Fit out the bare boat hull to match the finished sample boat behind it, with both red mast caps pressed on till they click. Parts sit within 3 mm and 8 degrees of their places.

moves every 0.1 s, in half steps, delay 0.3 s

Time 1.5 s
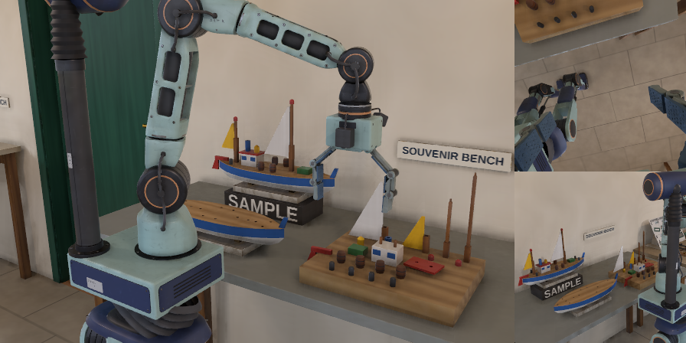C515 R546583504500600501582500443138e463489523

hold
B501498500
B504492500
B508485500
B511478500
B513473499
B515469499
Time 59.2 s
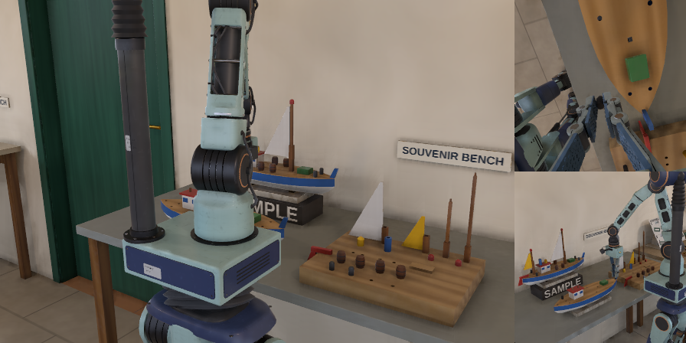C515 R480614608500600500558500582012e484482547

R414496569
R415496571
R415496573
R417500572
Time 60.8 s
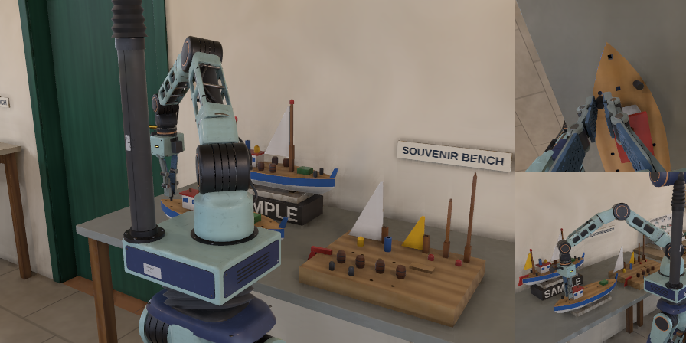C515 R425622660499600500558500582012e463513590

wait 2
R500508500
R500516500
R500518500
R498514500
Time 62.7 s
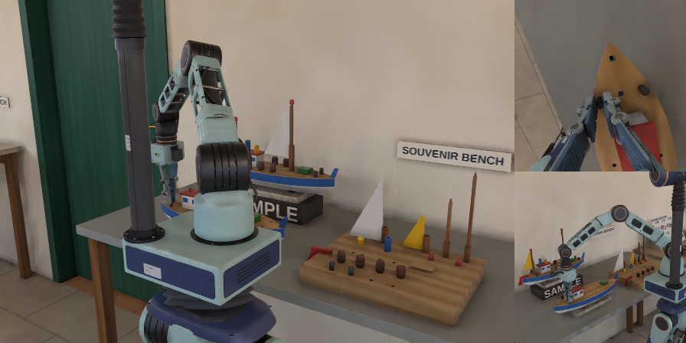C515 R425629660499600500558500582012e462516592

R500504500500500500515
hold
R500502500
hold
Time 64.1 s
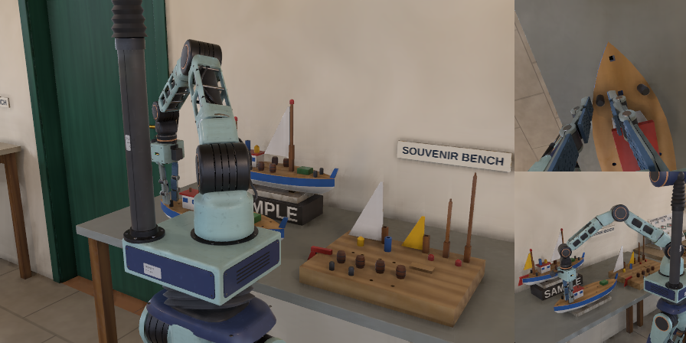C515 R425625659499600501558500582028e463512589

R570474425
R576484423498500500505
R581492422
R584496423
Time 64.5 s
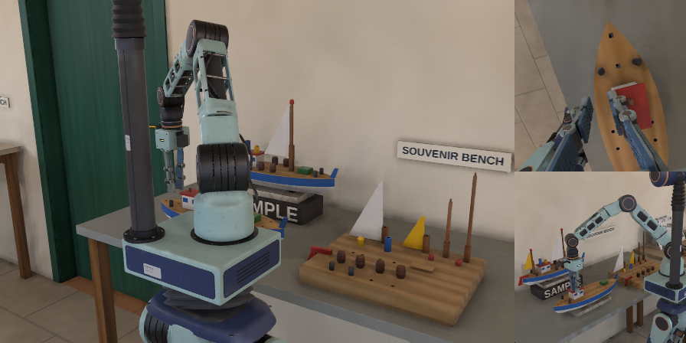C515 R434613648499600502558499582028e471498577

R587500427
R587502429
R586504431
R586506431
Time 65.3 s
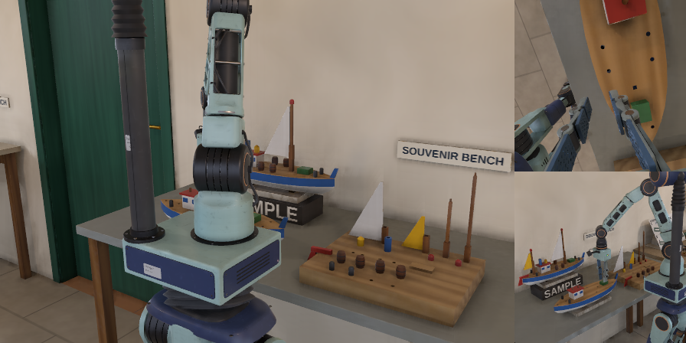C515 R471613616498600501558500582033e484482550

R592510438
R592512440
R594512439
R592512440
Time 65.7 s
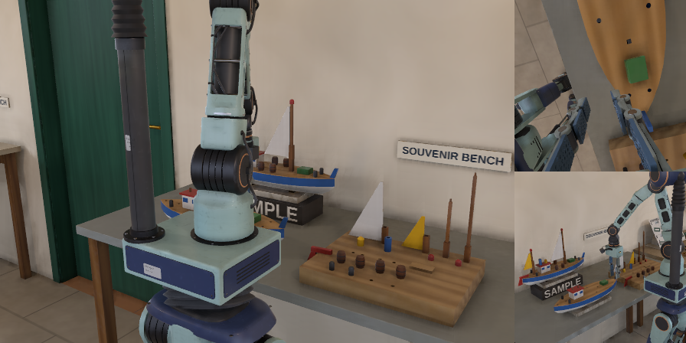C515 R490614602498600501558500582038e486480541

R593514442
R595514443500500498504
R597514445
R598514446
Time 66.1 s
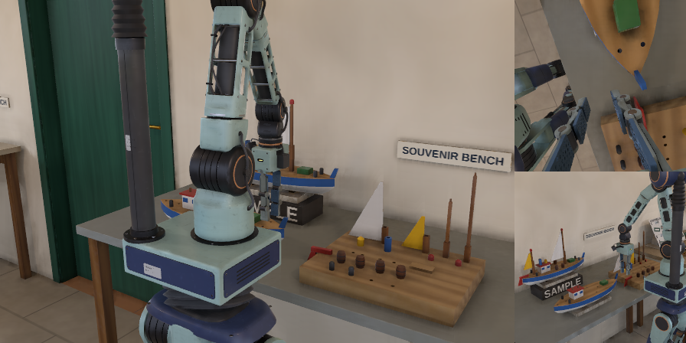C515 R510617588498600501558500582038e490479537

R598514448
R598514448
R600514448
R599516450
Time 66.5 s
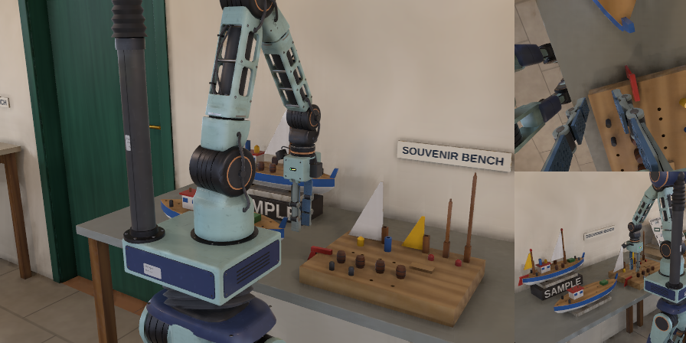C515 R531620576498600501558500582042e497481537

R601516452498500499503
R600516454e556522509
R599518459
R598520463499500496495
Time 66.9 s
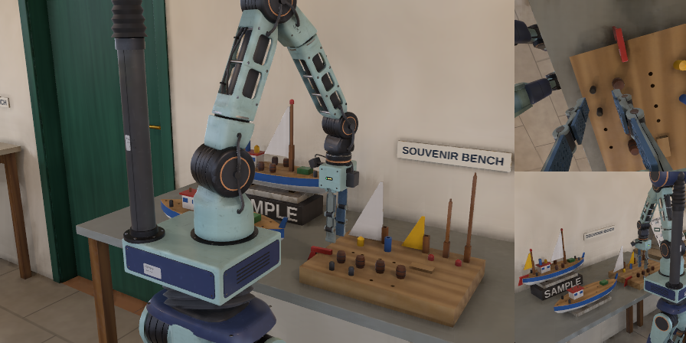C515 R552624565498600501558500582042e510484537

R598522465
R588522474
R566524483
R539526492
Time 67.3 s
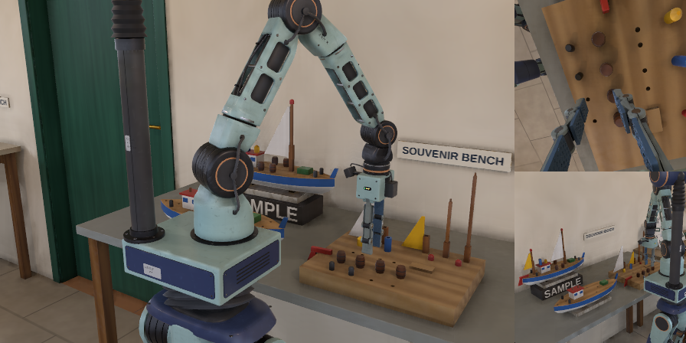C515 R574628556498600500558501582040e524491538

R516518498
R504510499
hold
hold
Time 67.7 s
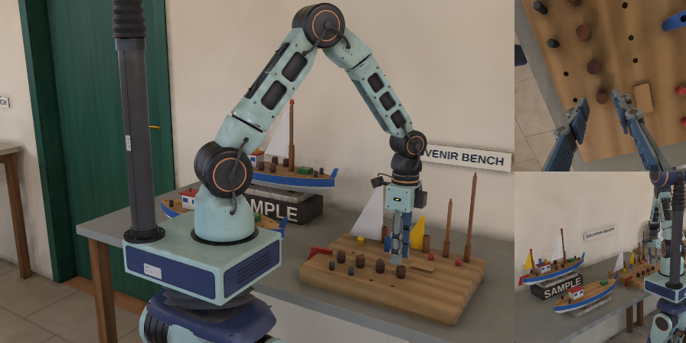C515 R586633553498600500558501582040e532496538

hold
R500516502502498500500
R500532502
R498538500
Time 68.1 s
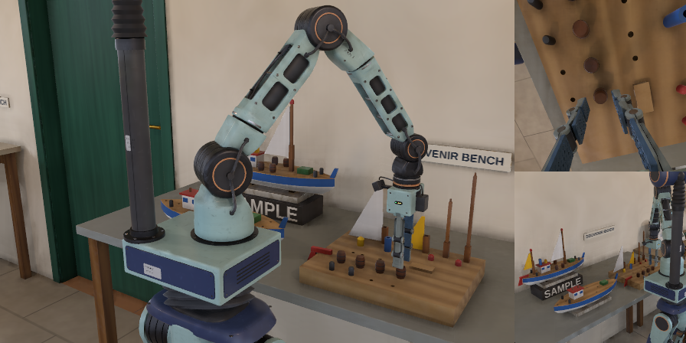C515 R586634552499600500558501582040e532496538

R500534500
R500522500
hold
hold
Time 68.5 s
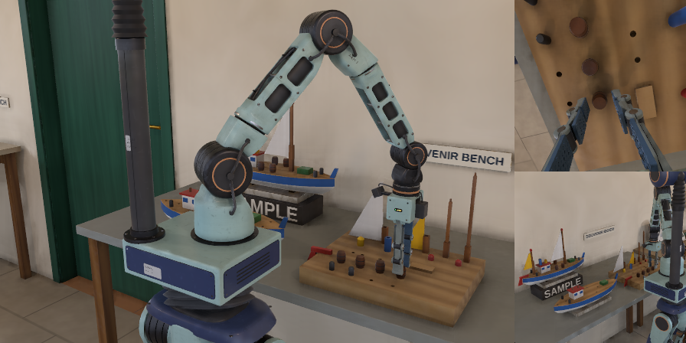C515 R586640553499600501557500582040e536500539

R498500499500500500473
hold
R500500500
hold
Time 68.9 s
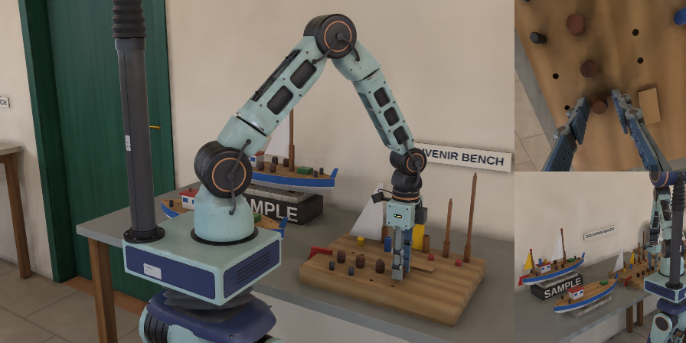C515 R586642553499600501557500582039e537501539

hold
hold
hold
hold
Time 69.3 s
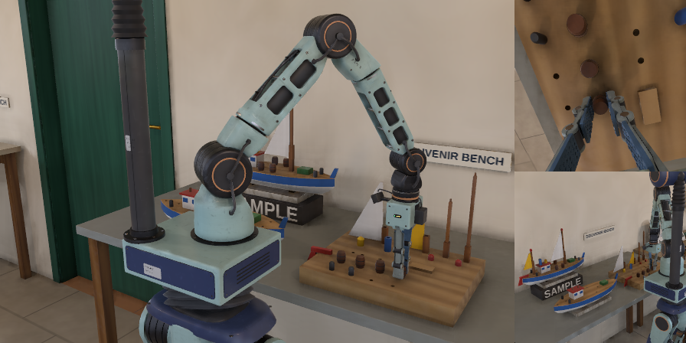C515 R586642553499600501557500582023e537501539

R500482500
R498462500
R490448509
R476444520
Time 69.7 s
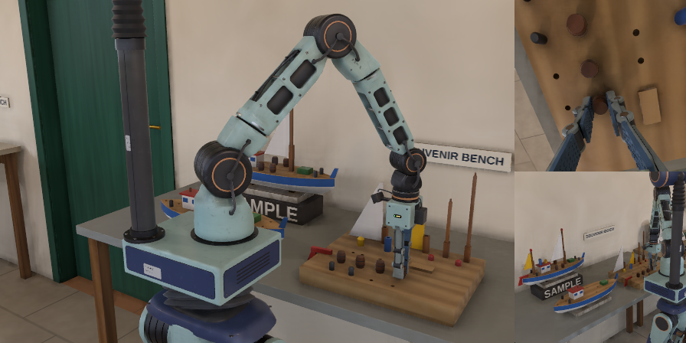C515 R586641553499600501557500582022e536500539

R457448542
R438456563
R428470576e445476528
R427478580e450482529
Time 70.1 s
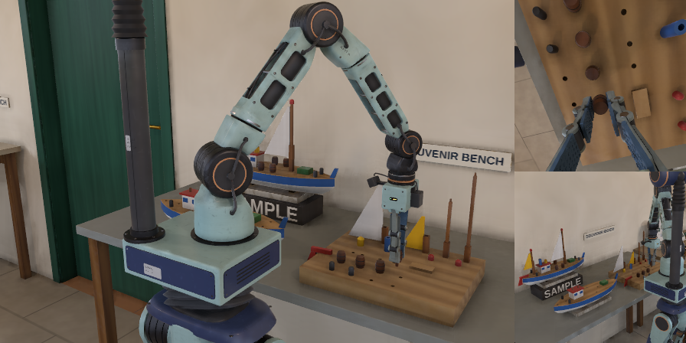C515 R581629558500600501557499582022e526493538

R425482581e455486526
R425486579
R425488581
R426490583
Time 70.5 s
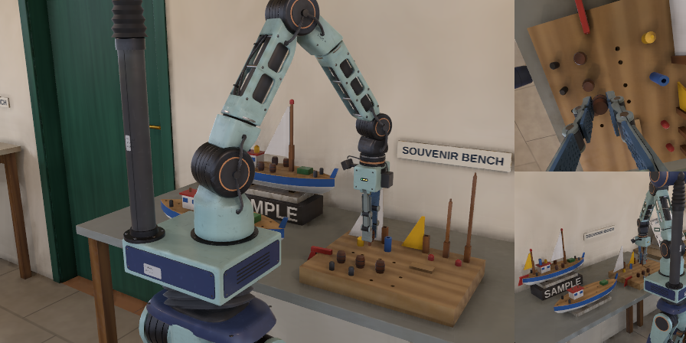C515 R565623574500600500557500582022e515488544

R426490583
R424490581
R423492579
R423494579
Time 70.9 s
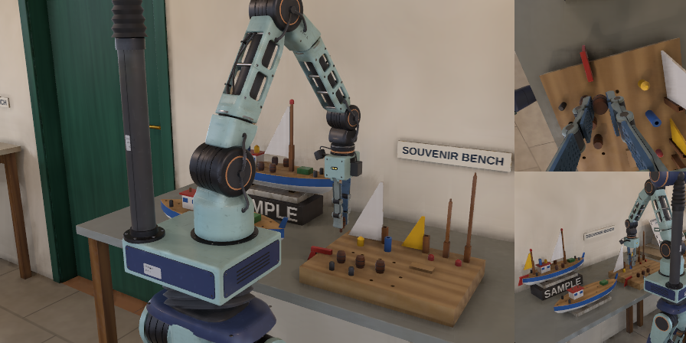C515 R549621592500600500557500582022e507487549

R421494580
R419494580
R418494576
R418496574
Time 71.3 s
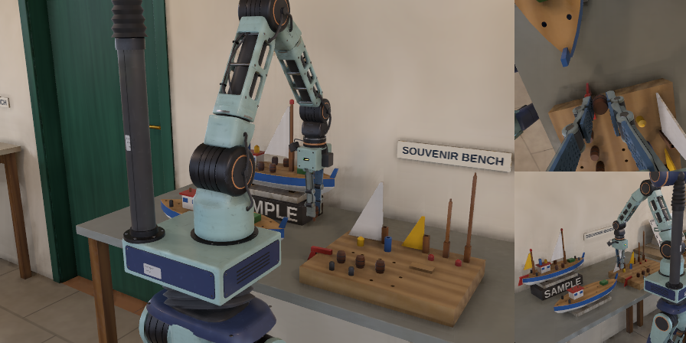C515 R532619609500600500557500582022e501487555

R418496574
R417496572
R417496570e468516537
R414496569e464518538
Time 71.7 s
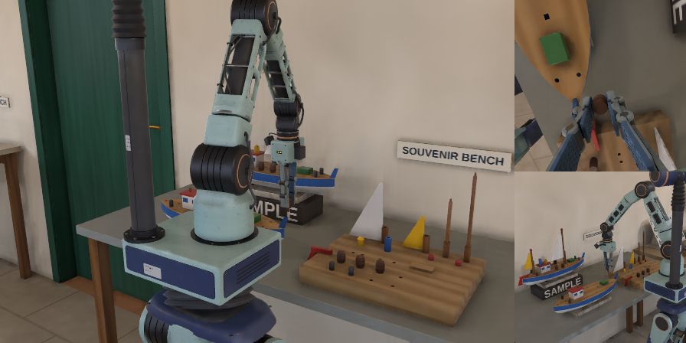C515 R514618626500600500557500582022e496490563

R414496567
R413498565
R410498560
R405500555
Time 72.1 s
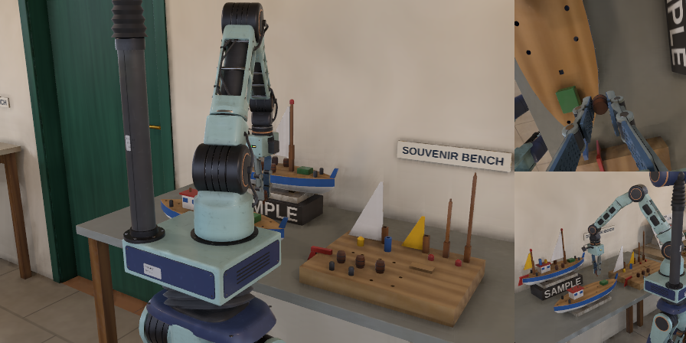C515 R496617641500600500557500582022e488494571

R406504546
R412508537
R436514522
R463520509
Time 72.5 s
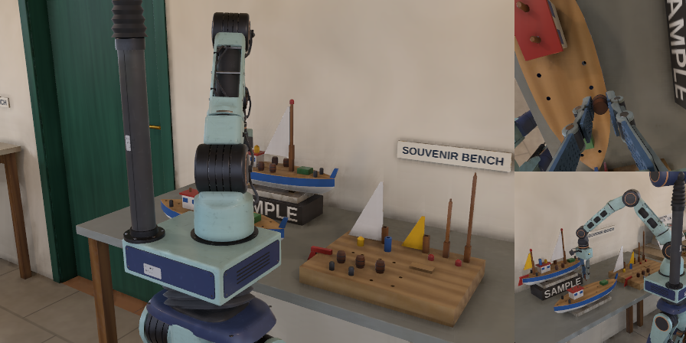C515 R476617653500600500557500582022e481499579

R486516503
R496508501
R500504500
hold
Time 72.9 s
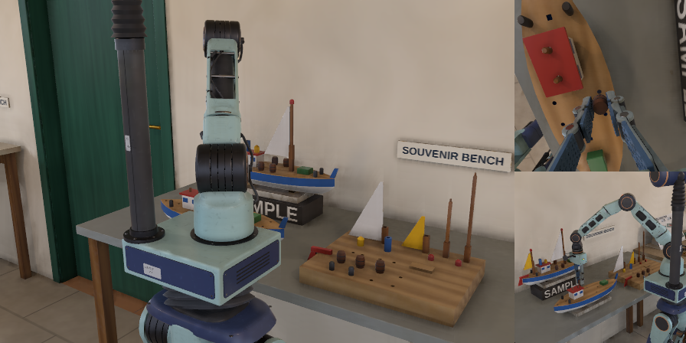C515 R466621656499600501557500582022e476502583

hold
hold
R501512498
R501522498
R502520500
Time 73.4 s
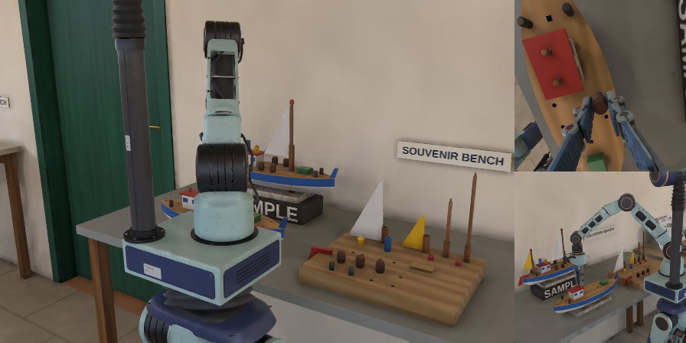C515 R466621656499600501557500582022e477503583

R500512500
R500510500
R500508500
R500508500
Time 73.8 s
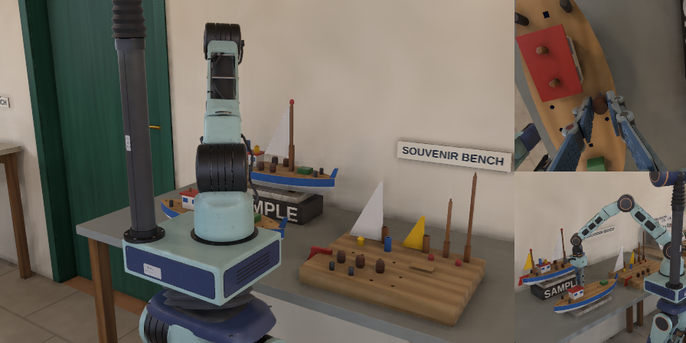C515 R466625656499600501557500582022e477504584

R500510500
hold
hold
hold
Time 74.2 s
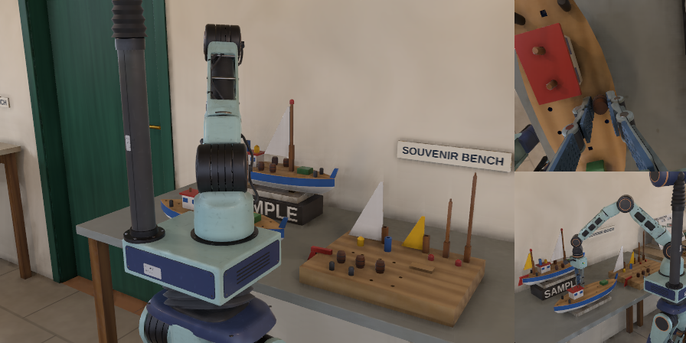C515 R466627656499600501557500582022e477505585

R500510500
R500518500
R500514500
hold
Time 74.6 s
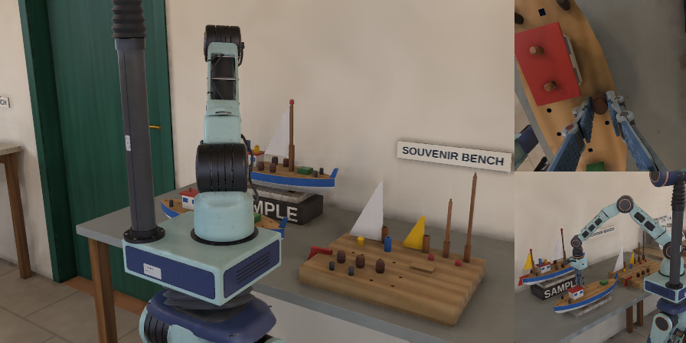C515 R466628656499600501557500582022e477505586

hold
R500502500500500500515
hold
hold
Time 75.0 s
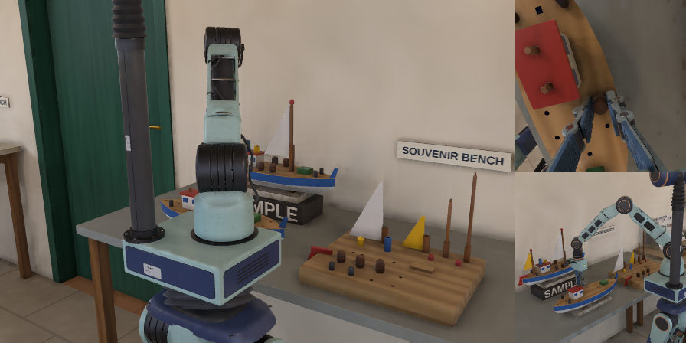C515 R466630656499600501557500582022e476506586

hold
hold
hold
hold
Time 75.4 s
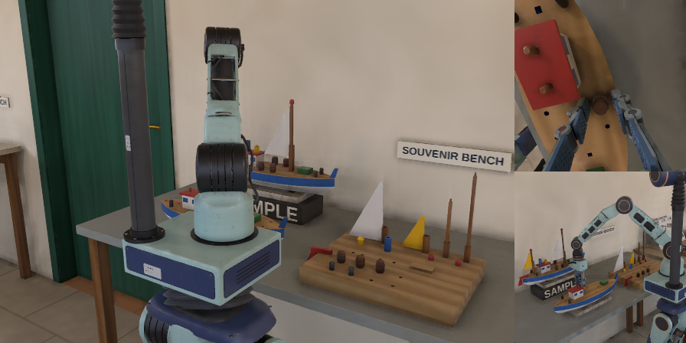C515 R466630656499600501557500582038e476506586

hold
R500480500
R501460498
R508450492
R520452481
R542462463
R564474445
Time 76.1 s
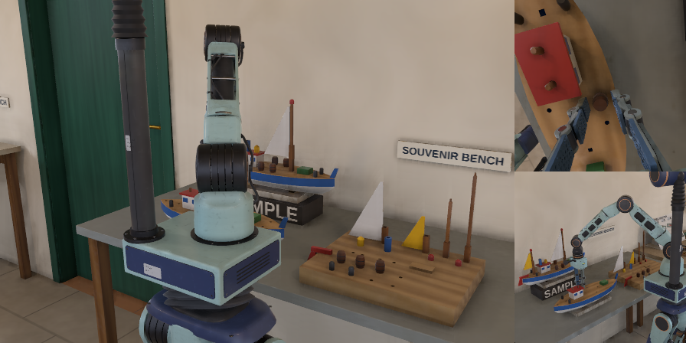C515 R467624655499600501557500582038e477503583

R578486433
R581494428e525466452
R581498428e524470455
R583500428498500500504e526474456
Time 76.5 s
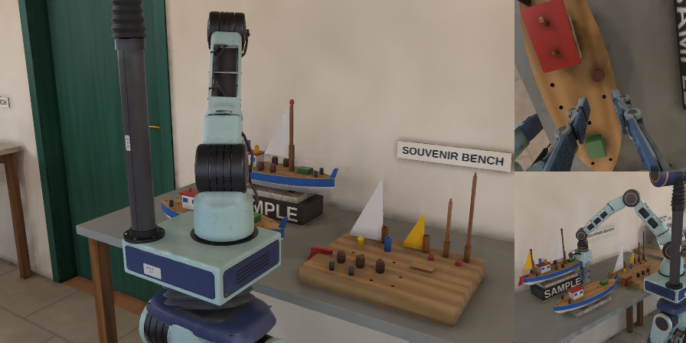C515 R477617646499600501557499582038e483494573

R583502428
R583504428
R583504430498502499497
R583504430
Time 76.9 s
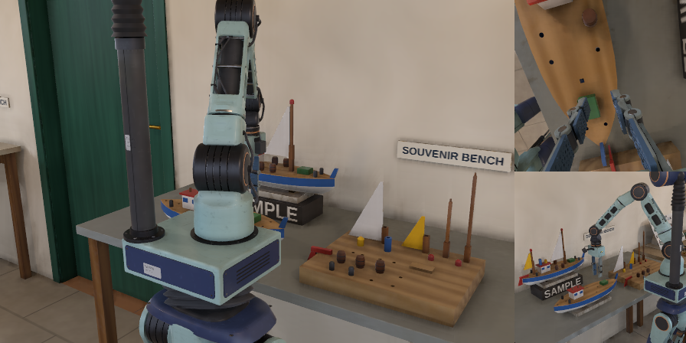C515 R495617630499600501557500582039e488488563

R585506429
R581506430
R583506428
R580508426
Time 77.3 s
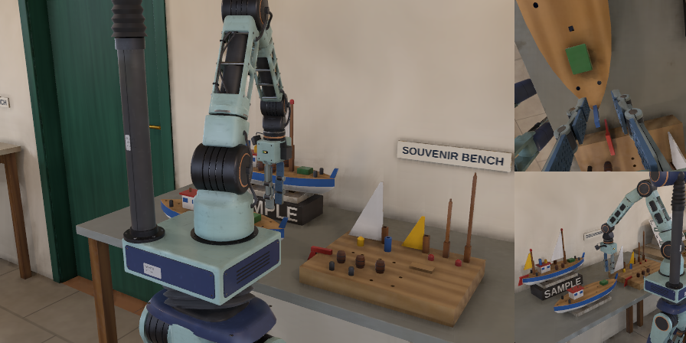C515 R513618615499600501557500582039e494485555

R580508426
R583510428
R581510430
R582512426
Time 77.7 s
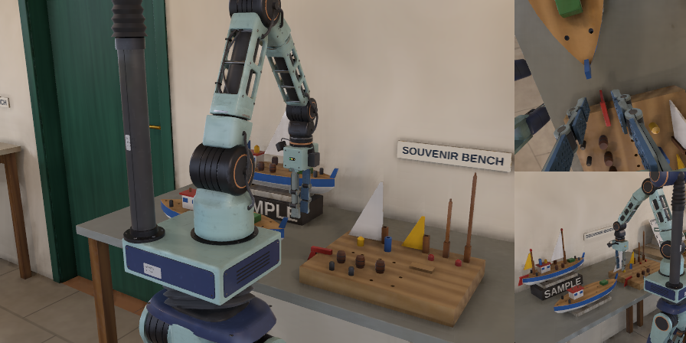C515 R531619599499600501557500582039e500484548

R582510426
R583512428
R581514430
R579518430e544516493
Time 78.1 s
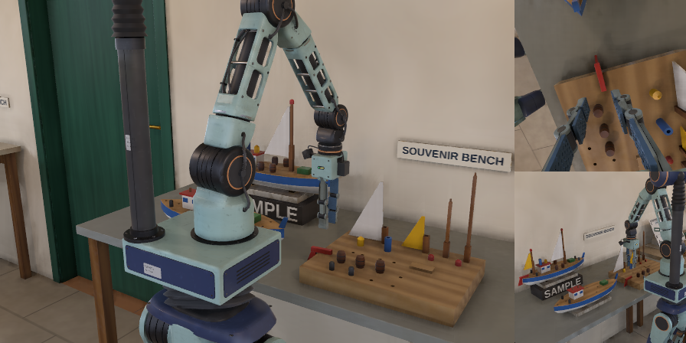C515 R549622583499600501557500582039e507485545

R576526433e548522496
R570534441e552526495
R546538462
R522536482
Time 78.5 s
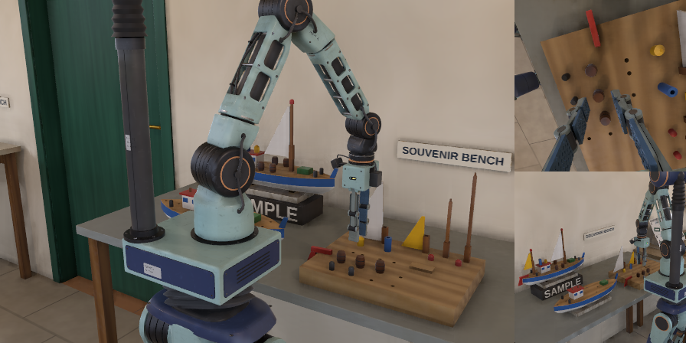C515 R566625567498600500557500582039e518489542

R507524494
R502512500
hold
hold
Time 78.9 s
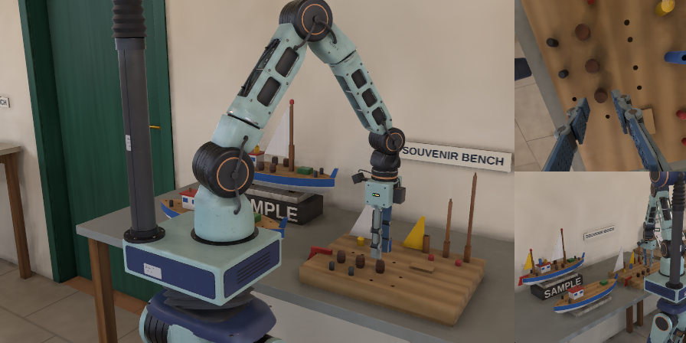C515 R575633560499600500557501582039e526493542

hold
R500516500
R498532500
R498538500
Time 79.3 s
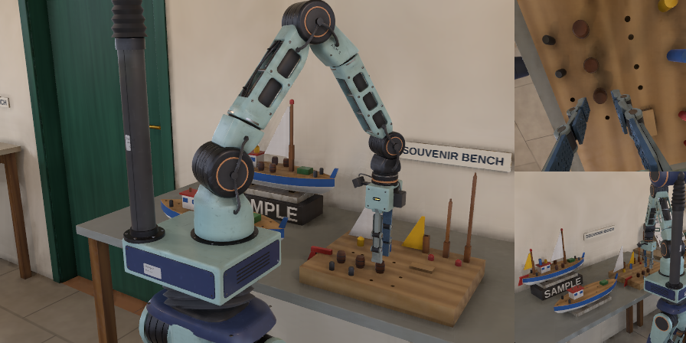C515 R575634560499600500557500582039e526493543

R500532500
R500520500
hold
hold
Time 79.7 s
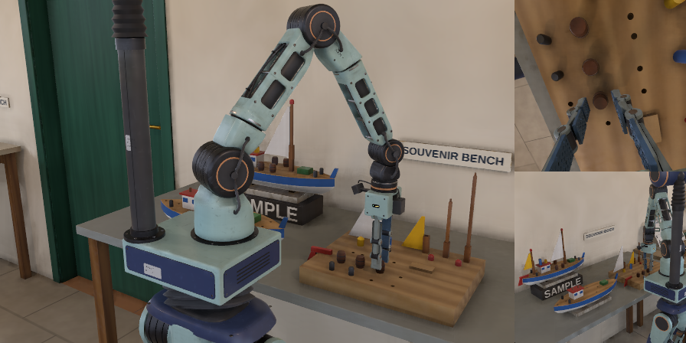C515 R575640560499600500557501582039e530497544

R500500500500500500474
hold
hold
hold
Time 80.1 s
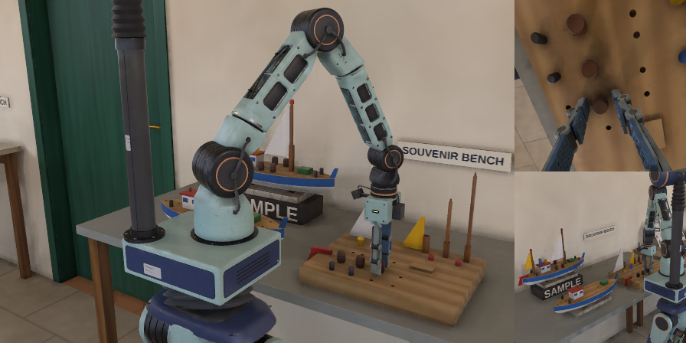C515 R575642560499600500557500582039e531497545

hold
hold
hold
hold
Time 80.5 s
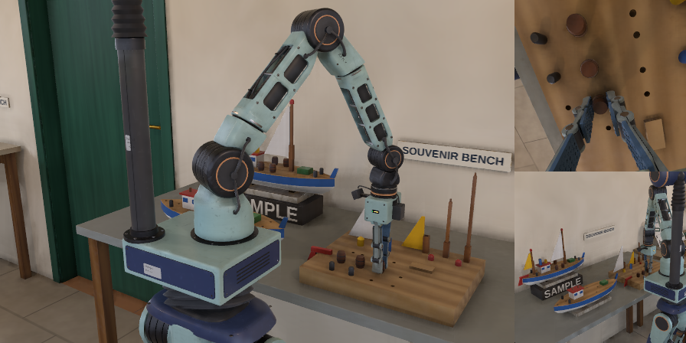C515 R575642560499600500557500582023e531498545

R500482500
R498464500
R488450503
R472444511
